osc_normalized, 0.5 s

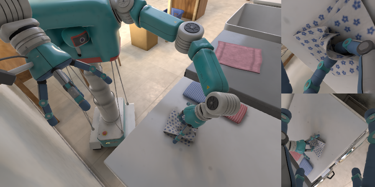R 557 165 327, 40 44 -80, -70 -42 -58, 126, tips 0 -73 123, 73 0 123, 0 73 124, -73 0 123. L 479 455 31, -27 -35 -90, 45 78 -44, 0, tips 0 23 119, 92 0 111, 0 9 110, -93 0 111. Camera 768 296 572, -65 1 -76, 8 100 -6

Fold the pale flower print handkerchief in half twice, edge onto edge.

[0.000, 0.000, 0.000, 0.000, 0.000, 0.000, -1.00, 0.000, 0.000, 0.000, 0.000, 0.000, 0.000, 0.000, 0.000, 0.000, 0.000, 0.000, 0.000, 0.000, 0.000, 0.000, 0.000, 0.000, 0.000, 0.74, 0.000, 0.000, 0.000, 0.000, 0.000, 0.000, 0.000, -0.090, 0.044, 0.000, 0.000, 0.000]
